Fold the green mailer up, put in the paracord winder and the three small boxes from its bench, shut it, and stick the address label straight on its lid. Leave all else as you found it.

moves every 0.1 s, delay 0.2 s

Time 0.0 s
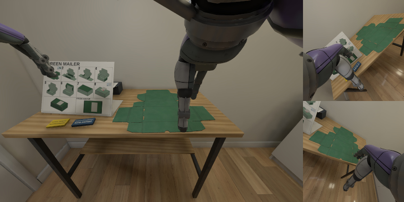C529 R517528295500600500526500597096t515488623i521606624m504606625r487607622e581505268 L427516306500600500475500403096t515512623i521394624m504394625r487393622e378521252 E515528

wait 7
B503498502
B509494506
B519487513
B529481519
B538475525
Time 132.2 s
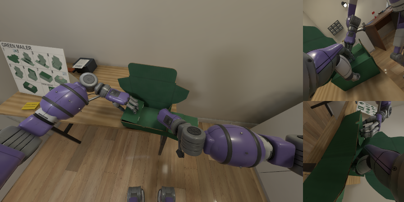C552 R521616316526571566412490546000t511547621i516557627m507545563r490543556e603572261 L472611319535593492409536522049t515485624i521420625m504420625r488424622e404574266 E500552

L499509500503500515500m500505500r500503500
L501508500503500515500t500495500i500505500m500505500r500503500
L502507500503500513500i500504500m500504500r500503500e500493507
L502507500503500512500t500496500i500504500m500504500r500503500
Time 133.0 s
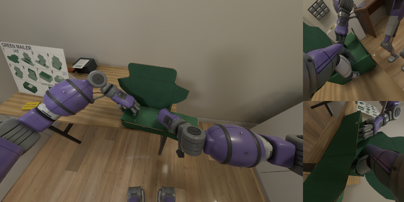C552 R521616316526571566412490546000t511547621i516558627m507545563r490543556e603572261 L471615320505600499403505523035t515478624i521428625m504427625r488429622e404570270 E500552

Lt500491498i500504499m500503499
Lt500489498i500505499m500504499r500502499
Lt501488498i500505499r500503499
Lt501487497
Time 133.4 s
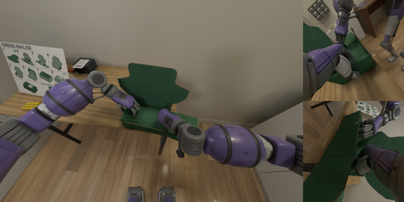C552 R521616316526571566412490546000t511547621i516558627m507545563r490543556e603572261 L471615319505600499403505523032t515477624i521429625m504429625r488430622e404570270 E500552

Lt501489498r500501500
Lt500493499i500501500m500501500
Lt500496499i500499500
L501501500500500501500t500493499i500501500
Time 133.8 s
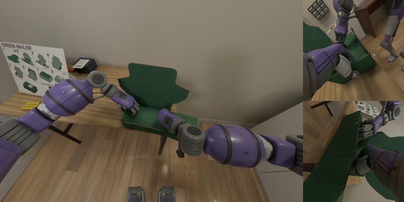C552 R521616316526571566412490546000t511547621i516558627m507545563r490543556e603572261 L471616320505600499403505523029t515475624i521431624m504431625r488432621e404570270 E500552

L496501501500500503500t501481495i500508498m500504499r500502500
L492501502501500505500t501480495m500505499
L493501502t502481494i499510498m500507498r500503499
L497500501t501485495i499510498m500507498r500503499
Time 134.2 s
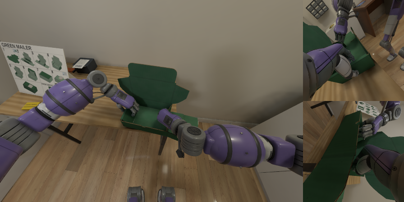C552 R521616316526571566412490546000t511547621i516558627m507545563r490543556e603572261 L469616320502600499403503523024t515471623i521433624m504432625r488433621e403570270 E500552

Lt501486496i499511498m500508498
Lt501484495i500512497
Lt502481494i500512497m501508498r500502500
Lt502479493i500513496m501509497
Lt502478492i499514496m501510497r500502500
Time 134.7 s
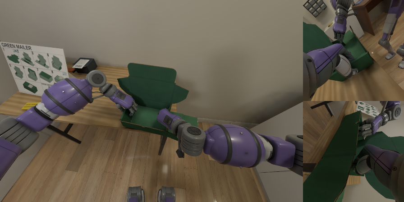C552 R520616316526571566412490546000t511547621i516558627m507545563r490543556e603572261 L468616320500600500403501523017t515467623i521436624m504435624r488435621e403569270 E500552

L499500501498500494500t502477491i499515495r500503499
L498500501497500487500t503475490i499516495m500511496
L496500501496500484500t503474489i499516494r500503499
L496500501496500484500t503473489i499516494m500510496
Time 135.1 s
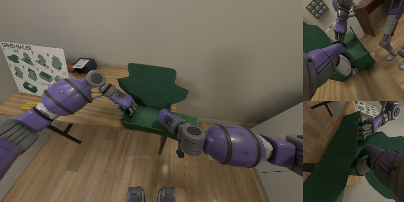C552 R520616316526571566412490546000t511547621i516558627m507545563r490543556e603572261 L468616320506600498403506523015t515467623i521437625m505436625r488436621e403569270 E500552

L499500501498500490500t503474489i500517494m500511496r500503499
L501499501500500496500
L502499500500500499500t503477489i500516494m500509496
Lt503474488i499517493m501510496r500502500
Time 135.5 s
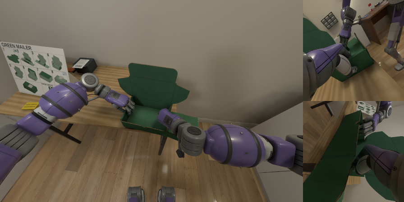C552 R521616316526571566412490546000t511547621i516558627m507545563r490543556e603572261 L467616320523597494406524523004t515460622i521441624m504441624r488439620e403572267 E500552

Lt503473487m501511496
Lt503472486i498518492m501511495
L502499500500500501500t503471485i498519492r501503499
L502500500501500504500t503470484i499519491m500512494
L503501500502500508500
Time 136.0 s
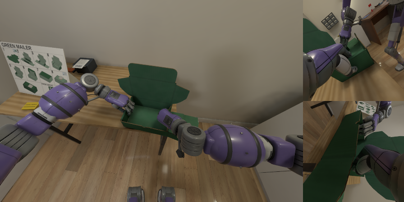C552 R521616316526571566412490546000t511547621i516558627m507545563r490543556e603572261 L467616320523597494406524523003t516460622i520442624m505442624r487440620e403572267 E500552

L503501500503500510500t504468483i499520491r500503499
L503502500503500511500t503467482
L503504499503500514500
L503506498503500516500
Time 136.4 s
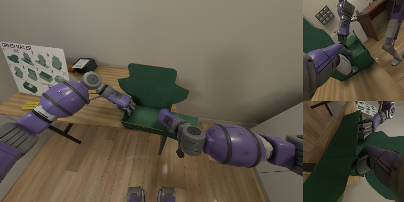C552 R521616316526571566412490546000t511547621i516558627m507545563r490543556e603572261 L468616320513599497404513523003t517461623i528443624m505443624r488441620e403571268 E500552

L502506499502501512500t502465480i491518491m500510495
hold
hold
hold
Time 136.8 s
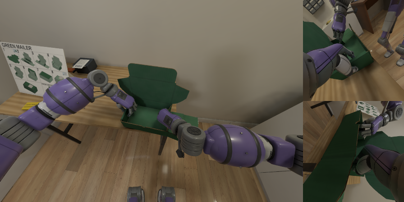C552 R521616316526571566412490546000t511547621i516558627m507545563r490543556e602572261 L468616321495600501403495523003t517462623i529445623m504444623r488443619e404569271 E500552

Lt501470485i491515493m501507497
Lt500475489i491513494m501505498r500500501
L500508500500500499500t500479491i493511495m500504498
L501511500499500496500t500482493i497509497m500504499
L500514501499500495500t501482493i499507497m500503499
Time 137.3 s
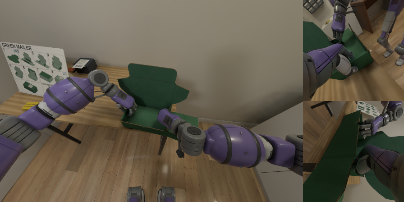C552 R521616316526571566412490546000t511547621i516558627m507545563r490543556e603572261 L468616320495600501403495523003t516462623i523444624m505443623r488442620e404569271 E500552

L500516501498500494500t501483494i500506498m500502500
L500513500499500496500t501484494i500505498
Lt501485494
Lt502486495
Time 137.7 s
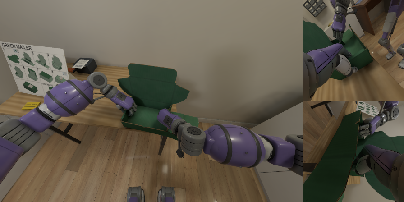C552 R521616316526571566412490546000t511547621i516558627m507545563r490543556e603572261 L468619321502600499403502523004t516462623i521443624m504443624r488442621e404571270 E500552

hold
L501505499t501490497i500504499m500502499
L501502499499500499500t500496499i500501500m500501500
L501500499t500501500i500499500m500499500r500499500
L501500500499500499500i500499500m500498500r500498500
R500502500 Lt500501500i500498500m500497500r500497500
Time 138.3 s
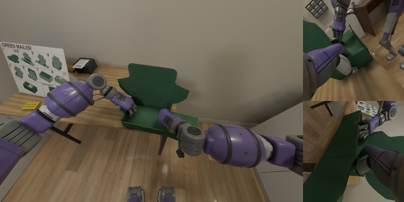C552 R521616316526571566412490546000t511547621i516558627m507545563r490543556e603572261 L468620320504600499403504523005t516463623i521443624m504443624r488442621e404571269 E500552

L500500500t500501499i500497500m500497500r500497500
Lt500505499i500493500m500493500r500494500
Lt500510500i500492501m500492501r500492501
Lt500509501i500493501m500493501r500493501
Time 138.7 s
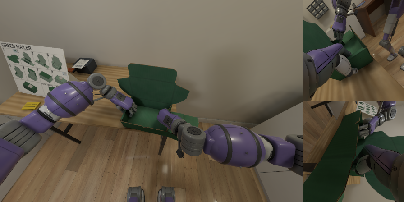C552 R521616316526571566412490546000t511547621i516558627m507545563r490543556e603572261 L468619320505600498403505523011t515466623i521441624m504440624r488439621e404571269 E500552

L500499500i500496501
L499490500500500499500
L499478501499500497500e494491502
L499472501499500496500i500499500r500499500
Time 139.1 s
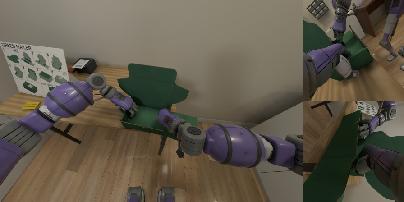C552 R521616316526571566412490546000t511547621i516558627m507545563r490543556e603572261 L468619320505600498403505523029t515475624i521432625m504431625r488431621e404571269 E500552

L499471501499500496500
L497475501499500496500
L493479502499500496500
L489489502499500497500
